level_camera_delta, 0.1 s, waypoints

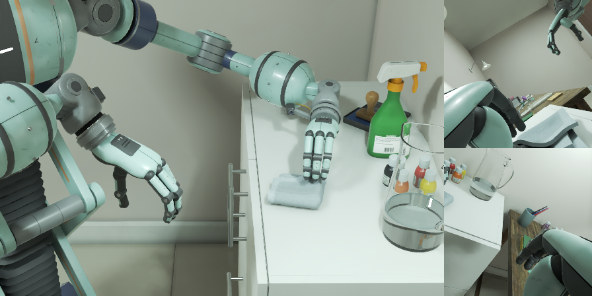R -119 626 853, 9 100 -3, 94 -9 -33, 76, tips 15 2 124, 21 92 126, 4 92 125, -12 93 121. L 182 722 1086, -14 74 -66, 15 67 73, 19, tips 15 -29 124, 21 -64 126, 4 -64 125, -12 -64 121. Camera 765, 0 52 85, 100 0 0

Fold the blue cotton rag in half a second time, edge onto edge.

R500500501501499500500t500500500i500500500m500500500r500500500 L501499503500500500491t500496501i500505500m500505500r500502500
